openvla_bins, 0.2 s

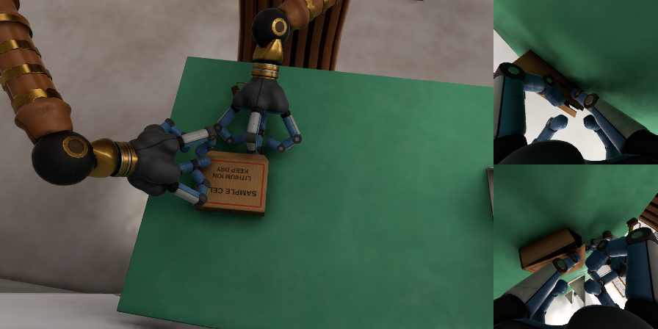R -93 -6 692, 62 1 78, 66 -55 -51, 15, tips 0 0 178, 34 0 133, 0 35 132, -34 0 132. L 18 -17 746, -12 97 22, 17 -20 96, 14, tips 0 0 179, 35 0 132, 0 -34 132, -34 0 132. Base. Camera 708, -3 -38 -93

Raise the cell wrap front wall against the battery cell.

128 129 132 128 128 128 20 128 128 128 128 128 128 128 128 128 128 128 128 128 129 130 128 128 128 19 128 128 128 128 128 128 128 128 128 128 128 128 128 128 128
